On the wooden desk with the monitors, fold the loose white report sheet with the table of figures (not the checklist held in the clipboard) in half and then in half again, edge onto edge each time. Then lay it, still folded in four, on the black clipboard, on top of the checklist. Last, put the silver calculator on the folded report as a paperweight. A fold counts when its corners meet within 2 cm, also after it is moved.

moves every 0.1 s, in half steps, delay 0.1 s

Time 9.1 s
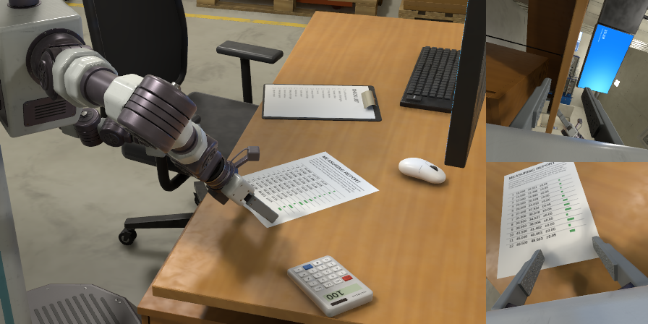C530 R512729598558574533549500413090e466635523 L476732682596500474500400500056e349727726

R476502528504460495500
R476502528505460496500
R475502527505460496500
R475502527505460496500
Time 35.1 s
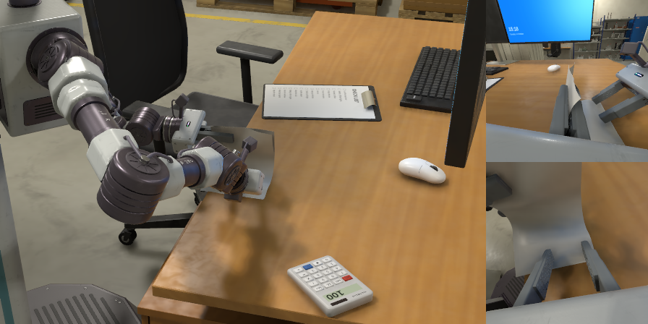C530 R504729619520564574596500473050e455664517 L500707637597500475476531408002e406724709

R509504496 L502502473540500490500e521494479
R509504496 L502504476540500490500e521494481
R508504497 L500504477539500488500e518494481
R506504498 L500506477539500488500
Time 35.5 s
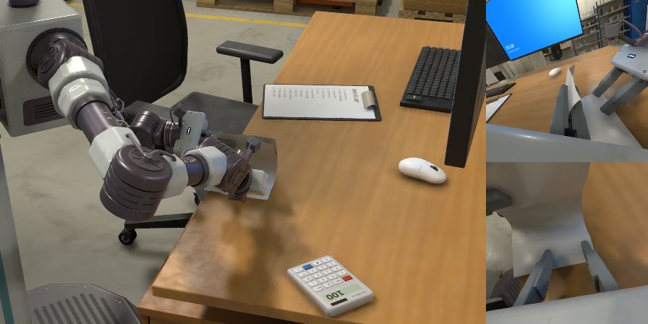C530 R506730619520564574596500474050e457663517 L501707632597500475479557420002e409723705

R505504496 L499506478539500488500
R503504498 L499508478540500490500
R502504496 L497508480540500490500
R500504497 L495510481540500490500
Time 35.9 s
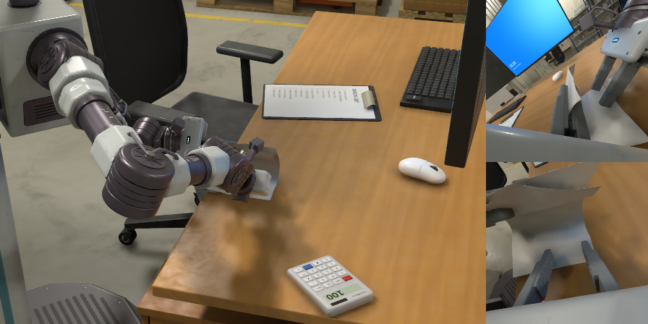C530 R507729618520564574596500474050e457663518 L502709627597500475484578439002e412723701

L494512482539500488500
R499504498 L493514485539500488500
L495512486538500491500e513494487
L495512486540500490500e514492489
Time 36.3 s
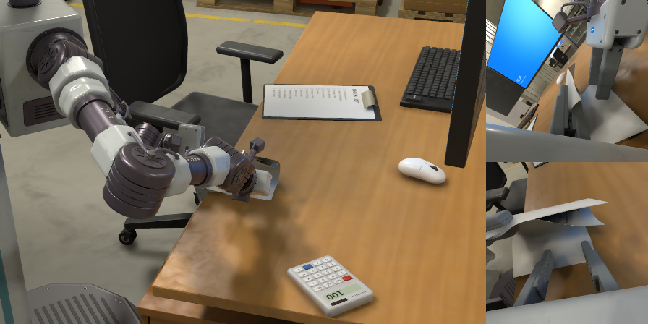C530 R507729618520564574596500474050e458662518 L501711623597499475491592462002e413722699

L495514486540500490500e512494489
L496516488539500488500e507496487
R499502498 L494516489536500490500e507496490
R498496497 L496510495524500495500
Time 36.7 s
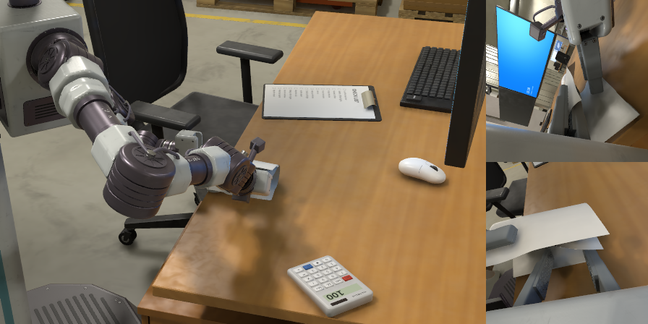C530 R507729618520564574596500474050e458662518 L500714621597500475496599486002e415721697

R497488492
R490484477 L498498501502500499500
R485486461
R481492449
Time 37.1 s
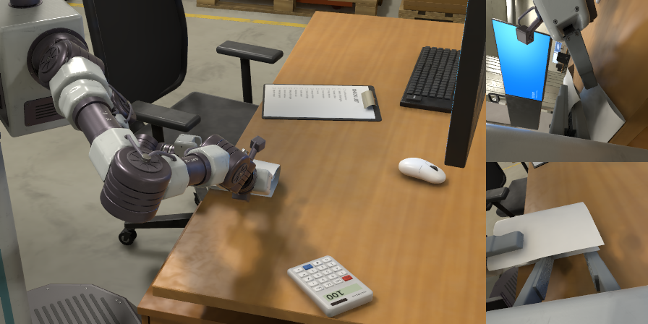C530 R507728616520564574596500473050e455665517 L500716620597500475500600500002e416721696

R483486448497498500540 L497498500
R488458454484498505540e486500495
R492424463470498507540
R493400480466498508540
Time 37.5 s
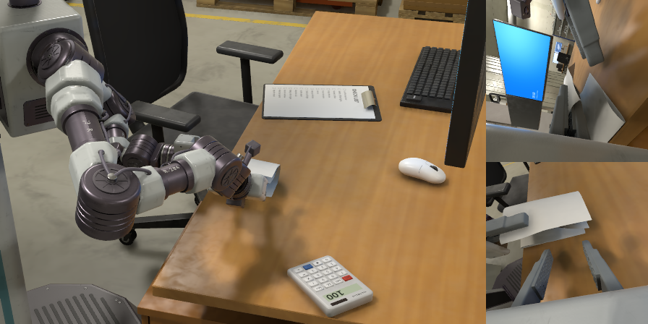C530 R504724606519567572597500474057e445669514 L500716620597500475500600500002e416721696

R491394494467498510534
R488394511467498510500
R490400530466500511500
R492430562464500510500
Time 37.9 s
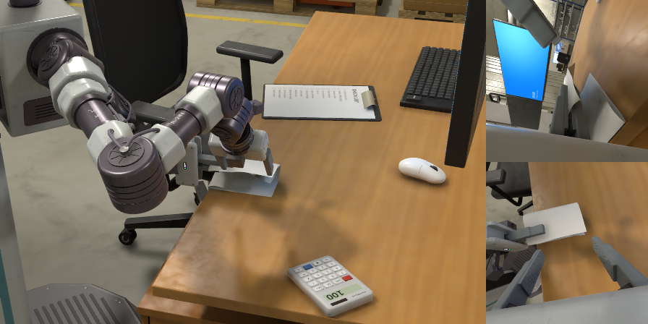C530 R503704603514582555597500475092e458656517 L500716620597500475500600500002e416721696

R496462591466500508500
R497484605469498509500
R498490600472500509500
R497494565482500506500
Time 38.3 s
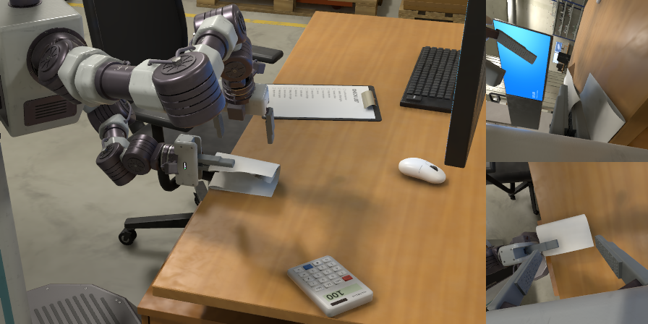C530 R503695619509594534597500475100e480626537 L500716620597500475500600500002e416721696

hold
R498498501
hold
hold
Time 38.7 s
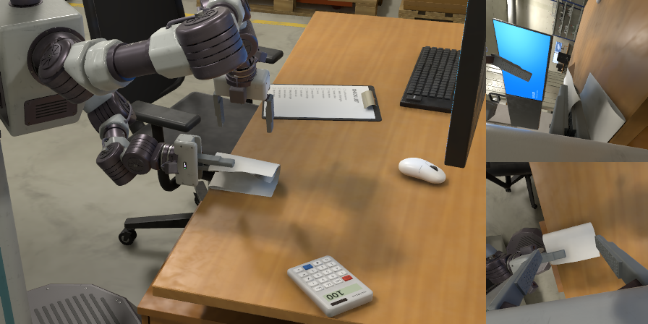C530 R502695627506596526597501474100e487616550 L500716620597500475500600500002e416721696

hold
R499524516
R503552528500498497500e521506531
R505570529e525506539
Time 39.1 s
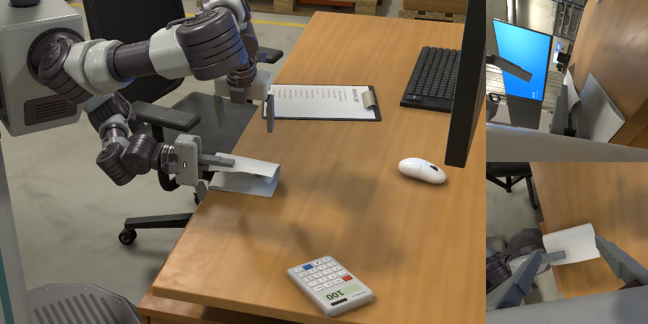C530 R503696628507596527597500475100e487617551 L500716620597500475500600500002e416721696

R505568524e521504534
R501560514e517504529
R500554510e515504526
R500544510e513502527 L497504502
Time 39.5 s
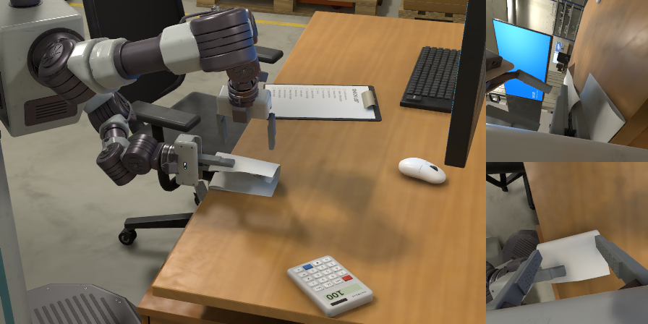C530 R504710633507596526597500475100e492617558 L500716620597500475500600500002e416721696

R501538512e514504525 L498510507501500502500
R501530514e513502527 L500516510
R502526516e512498529 L501518512501500502500
R502524516e512500529 L501520512500500503500
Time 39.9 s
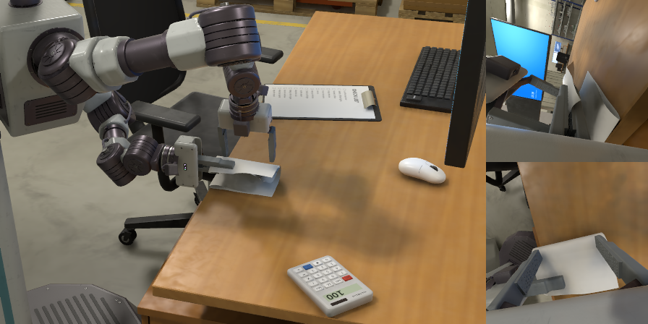C530 R504718635507596527597500475099e494617564 L500718621597501475499600500002e415721697

R501520514 L500520510
R499512508 L499512506501500502500
hold
R498498501
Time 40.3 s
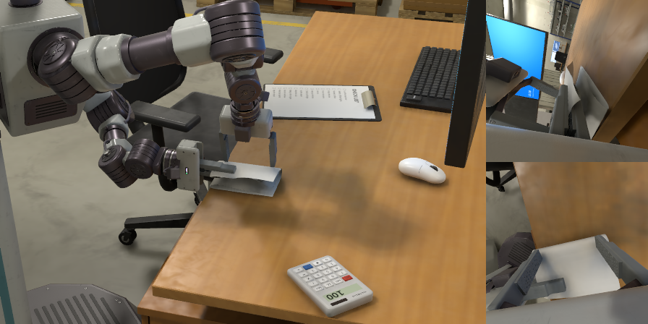C530 R505722638507596527597500475099e496618569 L501722622597502475498600500002e414721699

hold
hold
R498506504 L498506504501500502500
R500514507 L498514504
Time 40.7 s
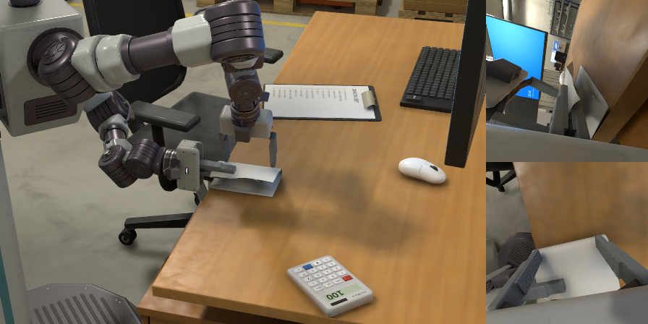C530 R505723638507596527597500475099e496618568 L501722622597502475498600501002e415721699

R500518510 L499520506500500503500
R499518508 L500518503500500503500
R499516506 L498516501
R499514506 L497512500501500502500
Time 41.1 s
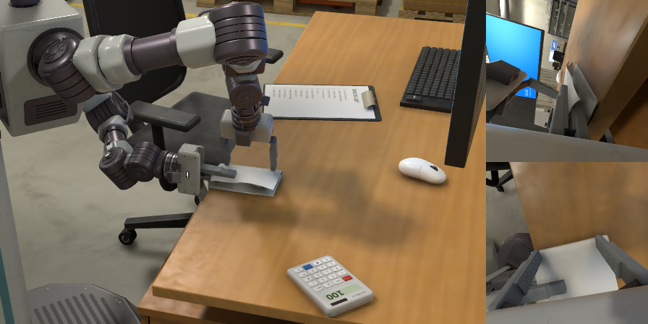C530 R505726639507596527597500475099e498620571 L501726623597504475496600501002e414722699

R498512504 L497508500
R500512503
R498512501 L497502500
R498514501
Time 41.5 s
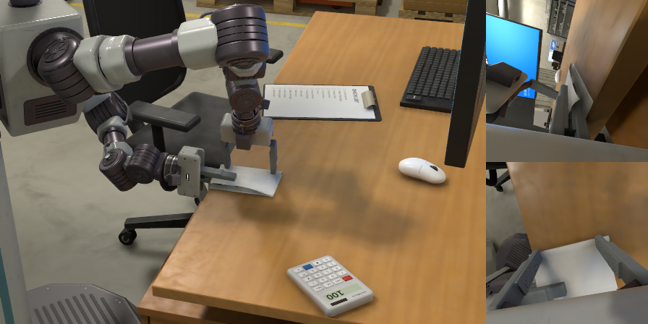C530 R506729640507596527597500475099e499621572 L501727623597505475495600501002e413722699

hold
R500508500 L497502500
R500496500
R501488502499502498490
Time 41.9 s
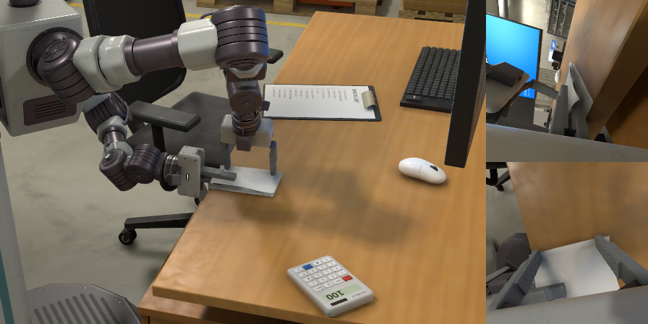C530 R505729640507596527597500476099e499622572 L501727623597505475495600501002e413722699

R509488506499502498490
R516492508500500500490
R523498507500500500490
R524502505502500499490
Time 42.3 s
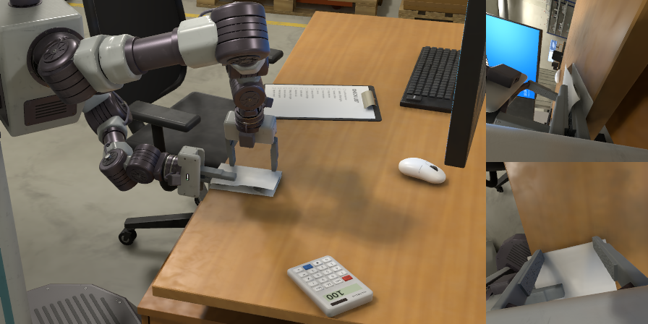C530 R508728641507596527597500475089e499620573 L501727623597505475495600501002e413722699

R518506504502500499490
R510508503500500500490
R504510502
R500512500
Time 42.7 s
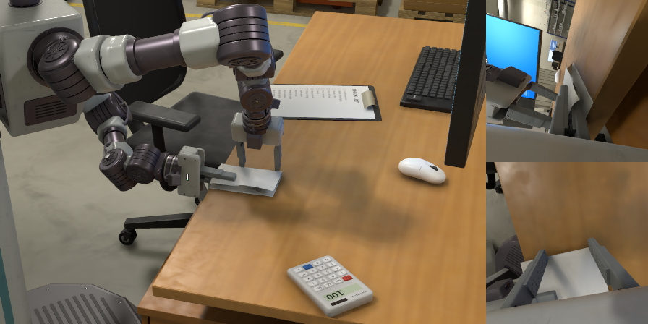C530 R511729642507596527597500475070e499622574 L501727623597505475495600501002e413722699

R500512500
R500514500
R498510501
L497502500500500500512
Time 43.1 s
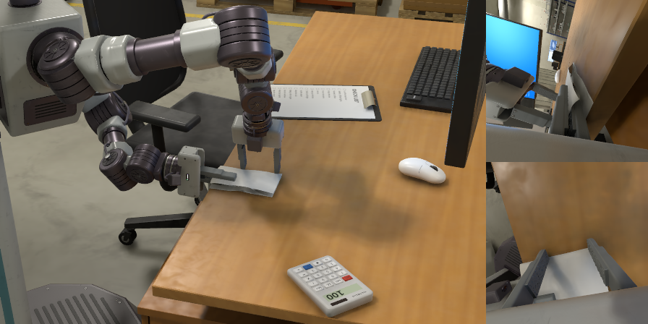C530 R511731642506596527597501475070e500623575 L501727623597505475495600501002e413722699

L497498500
L496494501
L497494502
L497496502
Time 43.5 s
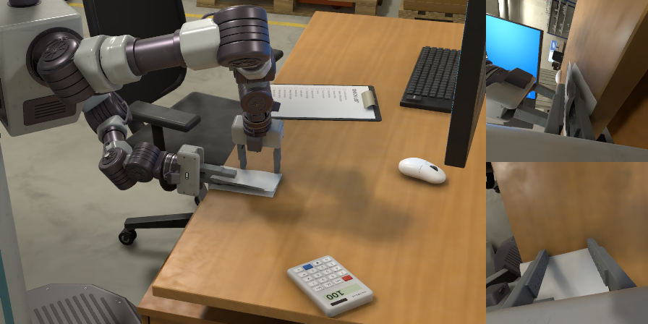C530 R511731642507596527597500475070e500623575 L501726623597505475495600501013e413722699

L497496502
L492492503
L478492507
L460494510
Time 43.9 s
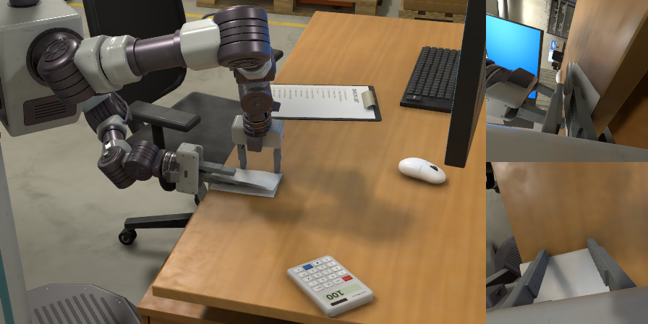C530 R511731642507596527597500475070e500623575 L500725623597505475495600501014e413722700

L447498516e475512514
L441500518e471514515
L441500518
L443500518500500500540e456522511
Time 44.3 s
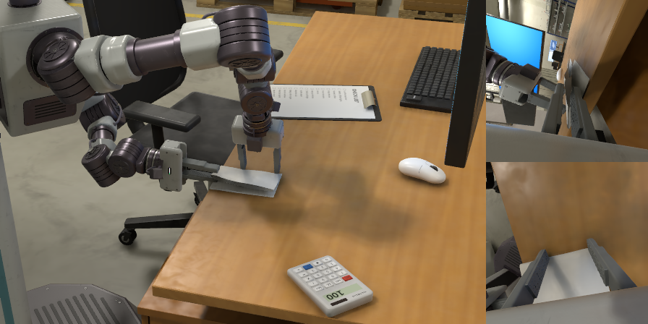C530 R511731642507596527597500475070e500623575 L489725626597505475495600501014e408725702

L466502518500500497500
L491506522499500496500
L505508524498500494500
L508510524498500494500
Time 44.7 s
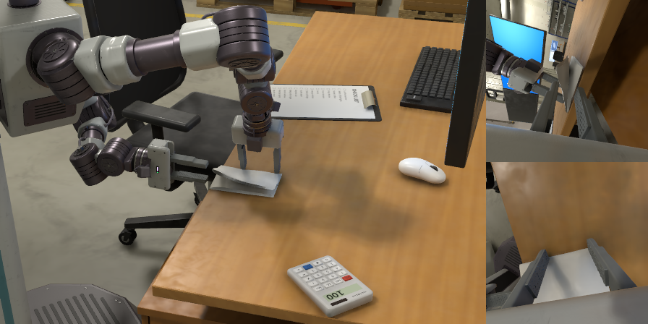C530 R511731642507596527597500475070e500623575 L484725629597504475496600501029e402727706

L505510524
R496508501 L507508522499500496500
R481506505 L504504515
R463504511
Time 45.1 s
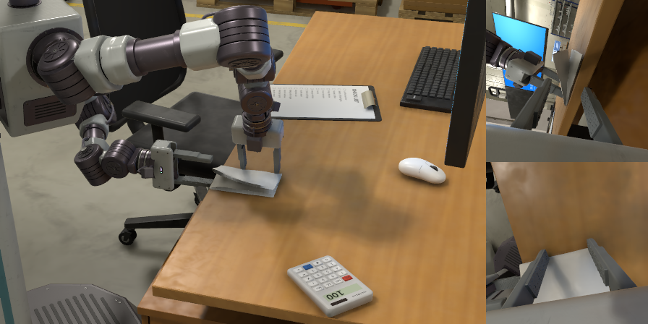C530 R511731642507596527597500475070e500623575 L485728634597500475500600500054e402726710

R450504513
R450504510 L497498500500500500460
R465504507 L502502499500500500460
L509506498500500500460
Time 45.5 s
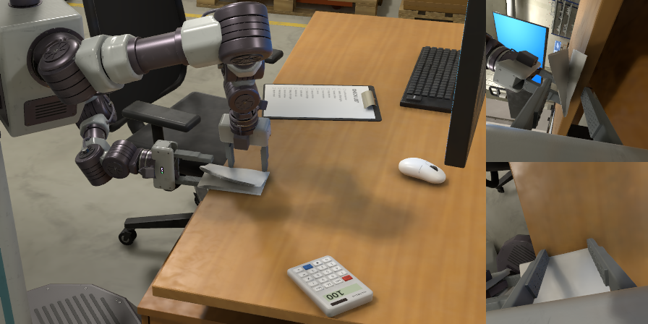C530 R504731644507596527597500475070e500622577 L485728635597500475500600500054e401726711

L513510497500498500460
L512508496499500498460
L506506498
L502500499500500500500
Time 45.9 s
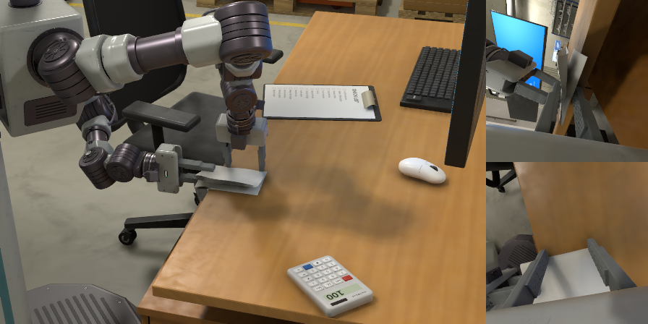C530 R503731644507596527597500475070e500622578 L488730634597500475500600500018e402726709

L498500501
hold
hold
hold
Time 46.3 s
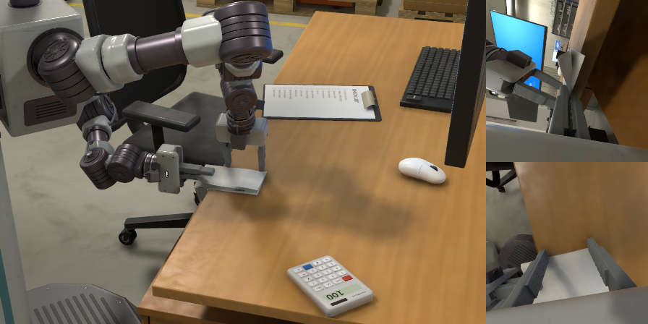C530 R502731644507596527597500475070e500622578 L488730634597500475500600500002e403726709

hold
L496500501
hold
hold
R497504500499500498500
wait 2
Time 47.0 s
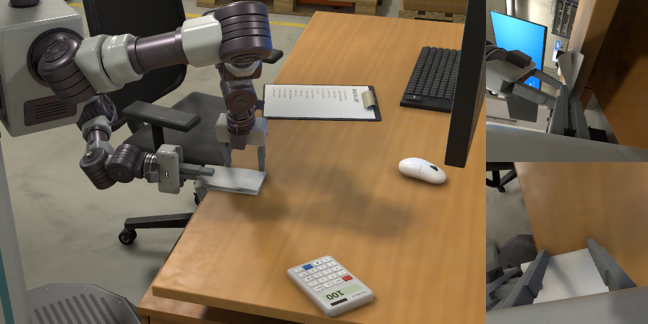C530 R502731644507596527597500475070e500622578 L488730634597500475500600500002e402726709

hold
R497482500e498498494
R497456500e490480487
R498422501
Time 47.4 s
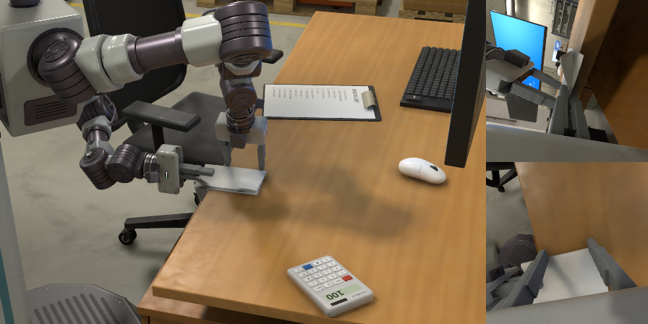C530 R502730644507596527597500475070e500621577 L488730634597500475500600500002e402726709

R496404495500500500534
R498420464497502500500
R500452427494506499500
R502476408492506499500
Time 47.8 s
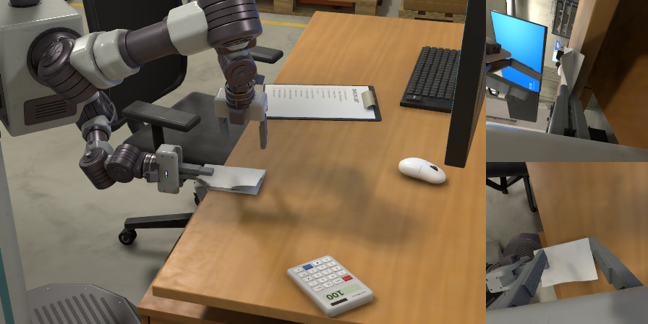C530 R502713640508596526597499474082e494611571 L488730634597500475500600500002e402726709

R504480404492506499500 L500490500
R503482405492506499500 L497454502
R503482405493508498500e457522414 L496414508e522486509
R504484404493508498500e456532416 L506402528500494503500e530482513
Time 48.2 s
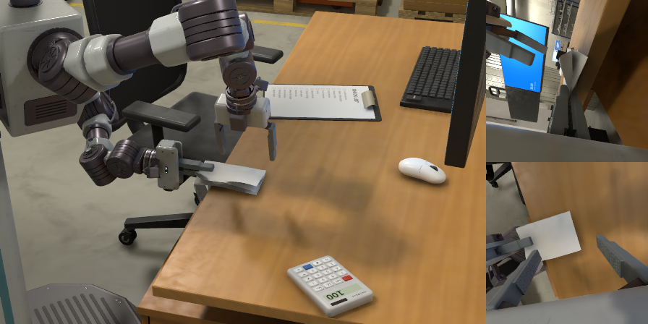C530 R504709620510597521595497470104e487611554 L488725634597500475500600500002e403726710

R506484402493510498500 L521414554499488508500e516488511
R510484404493510498500 L536444580498482514500e500496513
R510482404494510495500 L545468599498478517500e503492520
R513482405495512494500e449544436 L547484605498476517500e517482525
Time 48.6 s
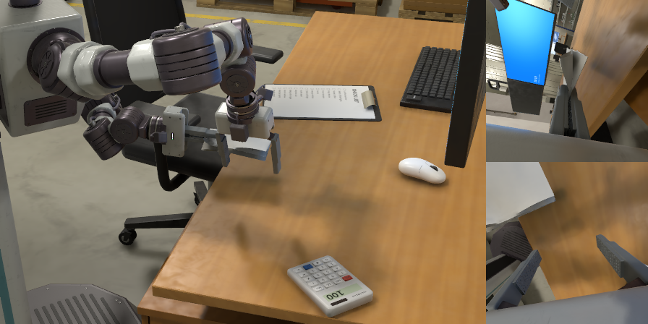C530 R506706601512598517593495464104e477618537 L493710646598507483492600499002e406723712

R517482407496514495500e448536444 L549486604498476517500e525474526
R518484418498514497500e457530457 L544488590497478515500e525476523
R517486429499514496500e466540465 L538490579498482514500e523478520
R518488438499514496500e472540473 L531492570500484513500e522478519
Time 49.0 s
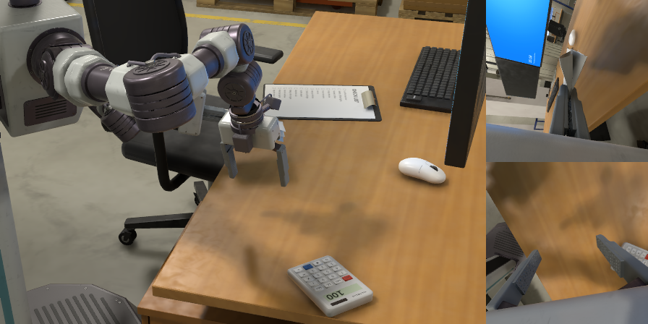C530 R509703584516597515589492456104e467628525 L502708665598518498482598495002e409719718

R521488441501516494500e470518477 L531490570500484513500e523474520
R523488442502518493500e460478480 L532490569498484511500e523472520
R528486441504520492500e452448486 L532490571498484511500e521472524
R534486446508526494500e460448493 L535488582498482514500e519470528
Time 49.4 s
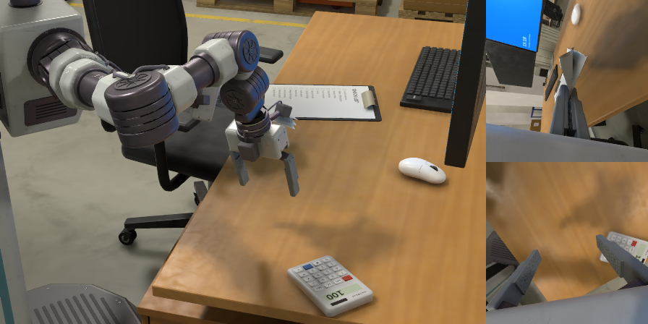C530 R514701573522596515584490446104e460631520 L509706679596527509474596492002e413714722

R545488453512532493500e474470495 L543488593498478517500
R550490464515534493500 L549486601499476518500
R552494476515534493500 L548486602499478518500e503498498
R549496488516536495500 L547484605498478517500e509508478
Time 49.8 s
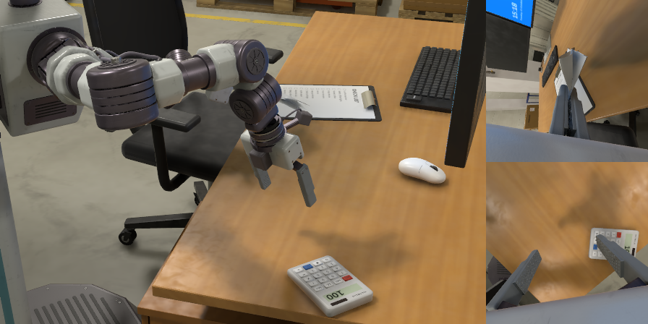C530 R524699564529594518570492429104e454624518 L518704698590538523465593486002e416709727

R546496498516536495500 L545486604496476518500e522504466
R544498504516536495500 L546488603496476518500
R543500507515536496500 L546492600499478518500
R543502510514536499500 L549522584500484513500
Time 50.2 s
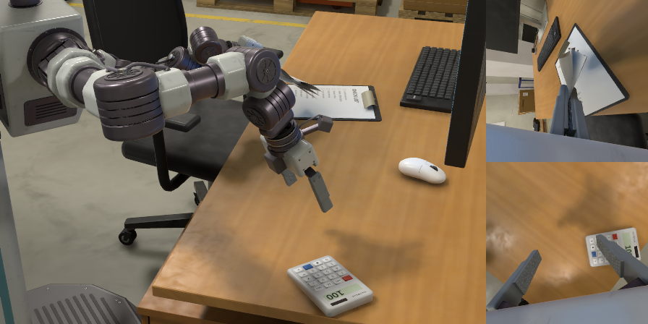C530 R534699564536591520550500413104e456628518 L528702719580549535456587478002e420709722

R538504511514534499500 L546554558500490507500
R522502509510522500500 L532550529
R508498504504510499500 L512520509
hold
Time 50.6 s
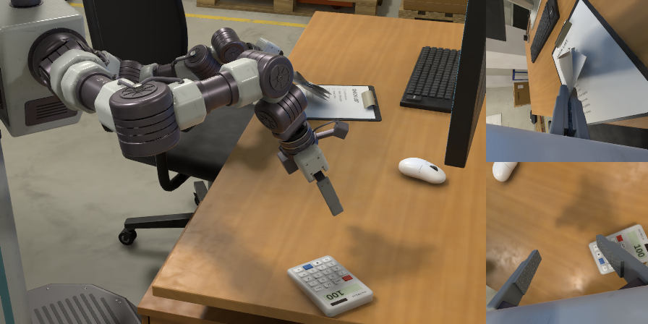C530 R540700565539590521533507406104e461635519 L536710730574554540453584475002e425708717

R494498499
hold
hold
hold
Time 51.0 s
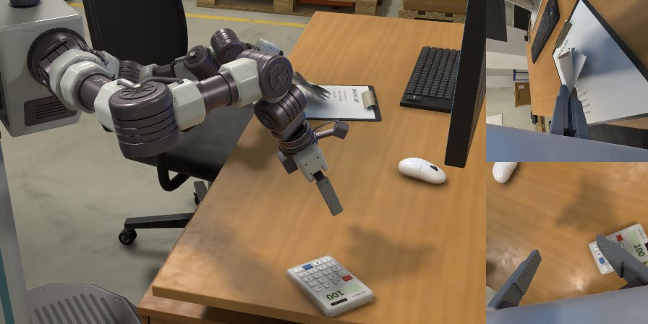C530 R541700565540589521532508405104e461635519 L536710730575553540453585475002e424708716

hold
L498496501
hold
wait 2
R512500506504514499500 L501520502
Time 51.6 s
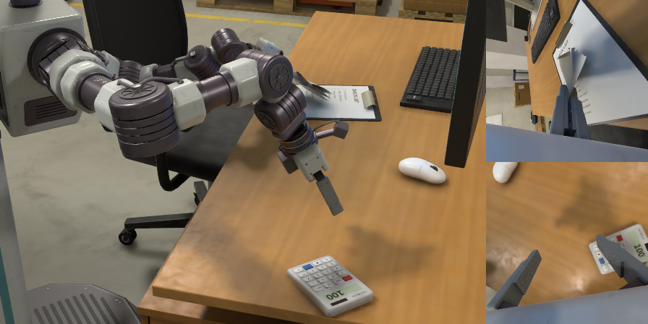C530 R541700565540589521532508406104e461635519 L536710730575553540453585475002e425708716

R526504511509528498500 L505540504
R530510510511536502500 L504550502
R529512505511538502500e543586523 L497540500500500500522
R524512505510538503500e537560525 L492528496e494508495
